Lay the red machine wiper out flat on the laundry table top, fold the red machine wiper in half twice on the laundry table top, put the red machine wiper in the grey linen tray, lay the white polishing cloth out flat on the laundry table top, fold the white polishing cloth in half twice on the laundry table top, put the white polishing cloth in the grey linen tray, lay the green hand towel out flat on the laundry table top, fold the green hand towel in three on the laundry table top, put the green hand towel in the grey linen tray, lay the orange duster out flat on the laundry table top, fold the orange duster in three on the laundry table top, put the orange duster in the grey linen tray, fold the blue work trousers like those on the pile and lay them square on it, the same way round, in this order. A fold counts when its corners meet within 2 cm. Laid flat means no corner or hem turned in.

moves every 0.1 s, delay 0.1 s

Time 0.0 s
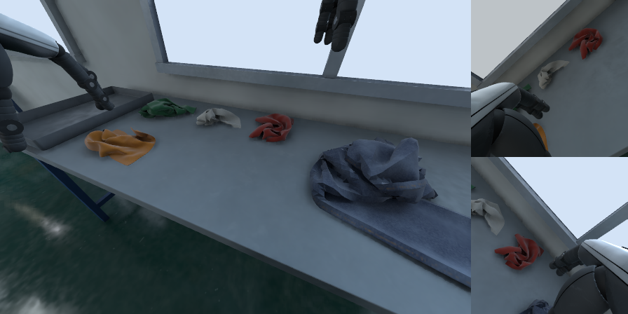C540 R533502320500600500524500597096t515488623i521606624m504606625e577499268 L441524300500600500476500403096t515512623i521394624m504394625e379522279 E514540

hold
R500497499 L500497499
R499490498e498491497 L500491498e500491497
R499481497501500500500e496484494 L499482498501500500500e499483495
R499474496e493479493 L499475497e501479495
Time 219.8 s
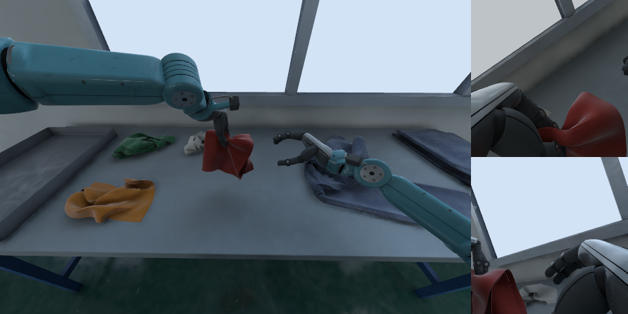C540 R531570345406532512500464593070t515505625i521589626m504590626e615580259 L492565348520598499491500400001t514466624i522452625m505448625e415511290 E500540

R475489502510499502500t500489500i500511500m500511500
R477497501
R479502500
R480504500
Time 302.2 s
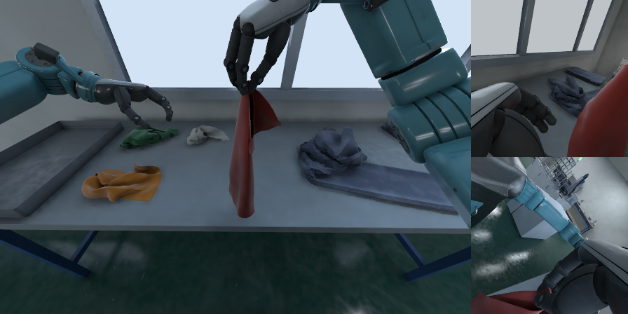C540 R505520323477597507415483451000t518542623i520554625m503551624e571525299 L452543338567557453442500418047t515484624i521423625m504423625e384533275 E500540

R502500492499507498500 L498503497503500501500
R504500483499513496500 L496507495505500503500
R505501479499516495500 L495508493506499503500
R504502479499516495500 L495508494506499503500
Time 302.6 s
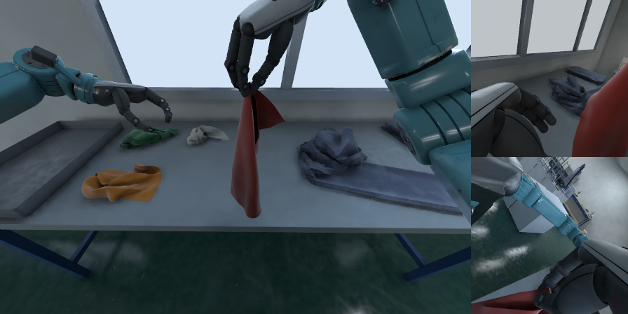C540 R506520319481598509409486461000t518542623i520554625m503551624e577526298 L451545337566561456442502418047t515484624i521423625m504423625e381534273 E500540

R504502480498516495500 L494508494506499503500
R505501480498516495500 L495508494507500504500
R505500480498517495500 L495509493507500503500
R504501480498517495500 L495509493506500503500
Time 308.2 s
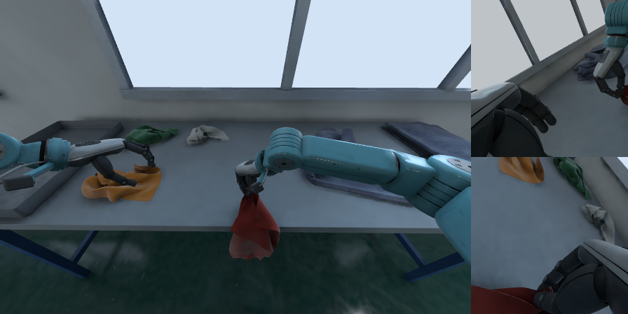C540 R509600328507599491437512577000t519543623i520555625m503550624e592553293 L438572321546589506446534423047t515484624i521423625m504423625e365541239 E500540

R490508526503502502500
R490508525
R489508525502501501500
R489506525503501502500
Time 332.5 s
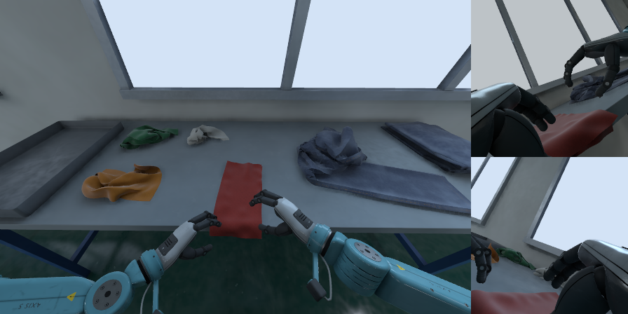C540 R515601304436567538470433568052t515513624i521580625m504580625e619587236 L484611298564567537470567432052t515486624i521419626m504420625e377573253 E500540

R497517479 L502505499
R499509489
hold
hold
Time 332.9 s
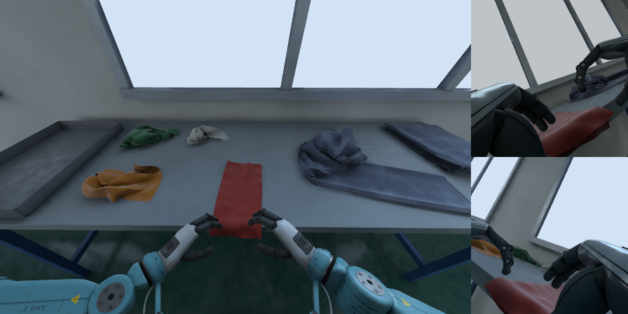C540 R515607297435566538470433567052t515513624i521580625m504580625e617590229 L484613298564567537470567432052t515486624i521419626m504420625e378574253 E500540

hold
R499509506504503500500t500497500i500503500m500503500 L501501503504497500500t500503500i500498500m500497500
R498518511508506499500 L502502505508494500500
R497522512510507499500t500492500i500508500m500508500 L502502506510492501500t500508500i500492500m500492500
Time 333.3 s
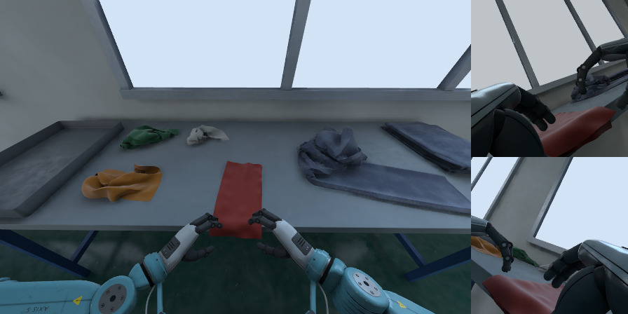C540 R514609299436565542472430566055t515512624i521582625m504582625e616592228 L484613298563565542471569434054t515488624i521418626m504418625e378575253 E500540

R496521512510507499500t500488500i500512500m500512500 L502502507510493501500t500509500i500491500m500492500
R497516513506505499500t500486500i500514500m500514500e472519483 L502502510507495500500
R499509514m500510500e488508503 L501503513503498500500m500497500
R500504516e497503513 L501502516
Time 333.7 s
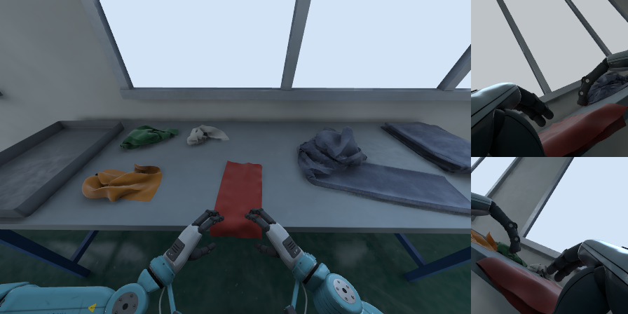C540 R513616305441561553475424560082t515498624i521596625m504596625e602603217 L485614303559560554476577440071t515496624i521410626m504410625e382581254 E500540

R499503515e498503514 L501502515
R498501513e499502513 L500501511
R499501511e500501512 L500501508
R499500510e500500511 L500500507
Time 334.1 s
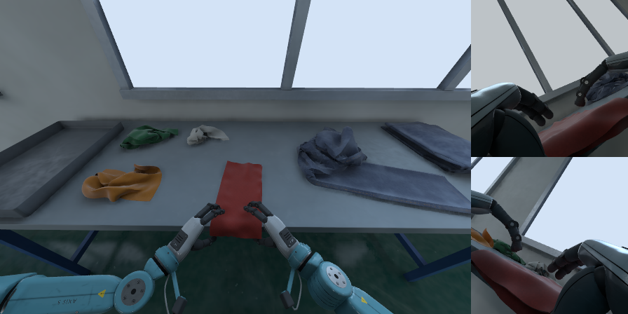C540 R513617311441561553476424560088t515495624i521598625m504598625e601604223 L485615308559560554476577440073t515497624i521409626m504410625e384580257 E500540

R500500509e501500510 L500500507
R500498506e501499507 L500498505
R500498501t500501500i500499500m500499500e502499503 L500498502
R500496498e503498501 L500496500
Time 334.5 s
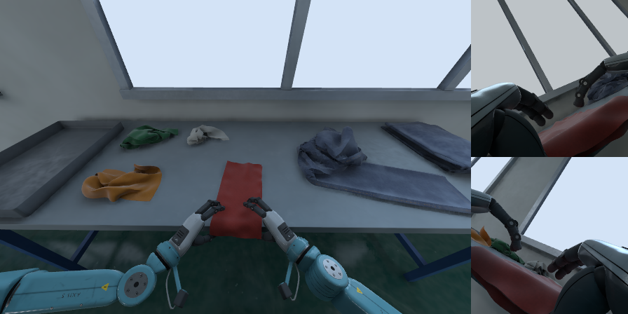C540 R513617314441561553476424560088t515495624i521598625m504598625e601604226 L485614310559560554476577440073t515497624i521409626m504410625e384580258 E500540

R500495496t500504500i500496500m500497500e504497500 L500496500t500498500i500501500m500502500
R501493495t500504501i500497501m500499501e506496499 L500495500t500497500m500501500
R502493494t500510501i500493501m500497500e507496500 L500495499t501491500i500504500m500503500
R501491494t501519501i500488501m500493500e507495501 L499495498t500497500m500504500
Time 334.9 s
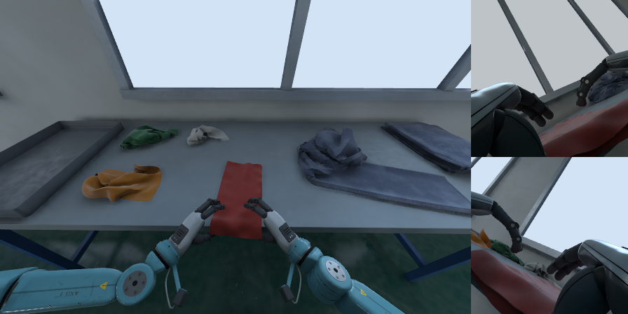C540 R513615312441561553476424560083t515497624i521594626m504597626e602603226 L485613310559560554476577440070t515495624i521410626m504411625e384580258 E500540

R501491496t500521500i500487500e507495503 L499494498t500496500i500503500m500505500
R501491497t500512500i500494500e506495504 L499494498i500504500m500504500
R501491499t499504500m500496500e507494506 L499495499499501500500t500496500m500505500
R501491500496497501500t498503499i500499499m500495499 L499495500495503499500t500496500i500504500m500505500
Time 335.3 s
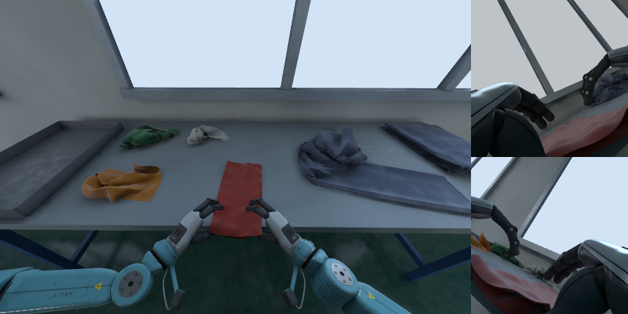C540 R513611310441561553475424560059t517512625i521582626m504589625e606600228 L485610309559561554476576440058t515489624i521416626m504417625e382578257 E500540

R501493499492494501500i500498499m500495500 L499495500492506499500t500496500i500504500m500505500
R502495499490492501500t499504499i500497499m500496500 L500495501490507499500t500496500i500504500m500505500e492483505
R502495498490493501500t500505499i500496500m500495500 L500495501490507499500t500496500i500504500
R501497498493495500500t500506500i500495500m500495500 L500497500493505500500t500498500i500502500m500501500
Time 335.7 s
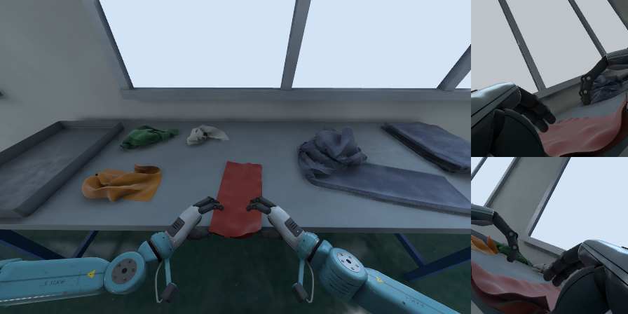C540 R514609309437565541471431566051t516515624i521579625m504584625e613594236 L485608309563565542472570434049t515485624i521420626m504422625e380574258 E500540

R500499499t499500500i500499500m500498500 Lt500492499i500506499m500503499
Rt499499500i500499500m500495500 L500500500t500499500i500503500m500501500
Rt500507499i500495500m500497500 Lt500497500i500503500m500502500
Rt500500501i500499500m500499500 Lt500502500i500499500m500499500
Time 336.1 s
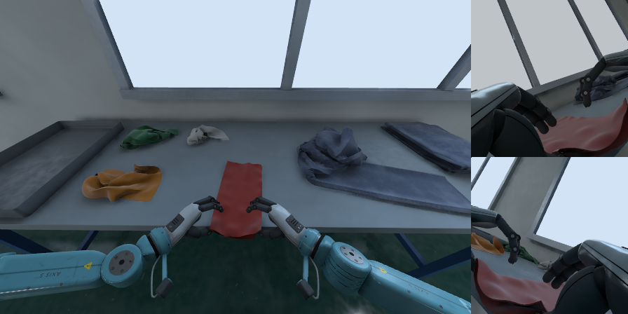C540 R514608308436567536469434568045t515518624i521576625m504578625e616589240 L485608309565567537470567432041t515481624i521424625m504425625e379571259 E500540

Rt500502500i500499500m500499500
Rt500496500i500502500 Li500499500
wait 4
Rt500503500i500497500m500497500 L499500500t500497500i500503500m500503500
R499501499t500505500m500499500 L499501500t500496500m500501500
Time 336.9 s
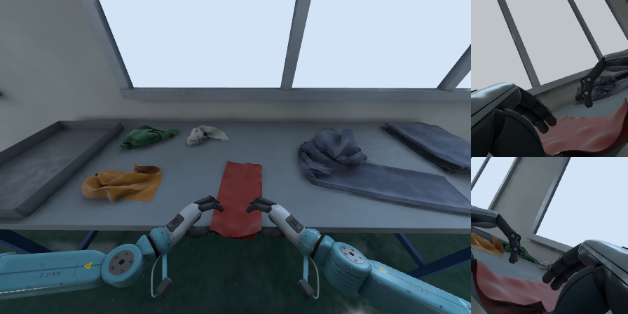C540 R514608309436567536469433568044t515517624i521576625m504576625e616589240 L485608309564567537470567432043t515482624i521424625m504424625e379571259 E500540

R499501498t500502500i500499500m500499500 L499501500t500499500i500502500m500501500
R499501498t500504500i500496500m500496500 L499501500t500496500i500505500m500504500
R500502498 L498501499i500505500
R501503497t500506500i500494500m500494500 L498502497t500494500i500507500m500506500
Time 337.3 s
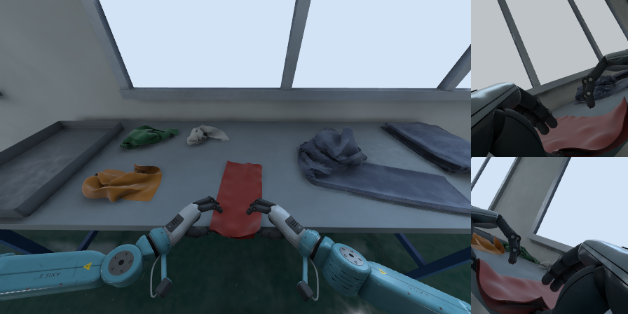C540 R513609308436567537469433568034t515522624i521571625m504572625e616590239 L484608309564567537470567432033t516478624i521430625m504428625e379571258 E500540

R501502497t500509500m500490500 L499503496t500491500i500505500m500509500
R502502497t500510500i500494500m500494500 L499503497t500490500i500507500m500506500
R502503497t500509500i500491500m500494500 L499503498t500491500m500506500
R501504497t500503500i500496500m500495500 L498503497t500497500i500505500m500504500
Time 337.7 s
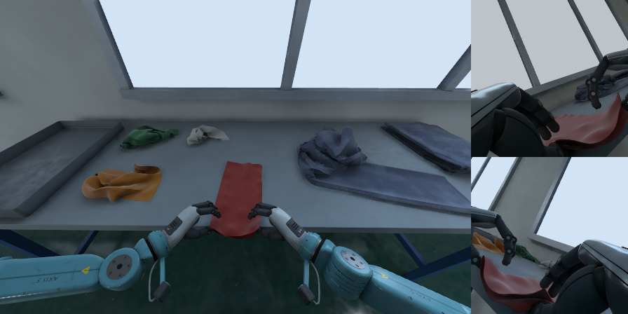C540 R514610306435567536469433568016t515533624i521563625m504564625e616590237 L484609308564567537470567432015t516467624i521437626m504436625e379571257 E500540

R501503497t500503500i500495500 L498503496t499497500i500505500m500504500
R501503497t500503500i500495500m500495500 L498502497t499497500i500505500m500504500
Rm500495500 L499501498i500506500m500504500
Rt500504500i500495500m500495500 Lt500496500i500506500m500504500
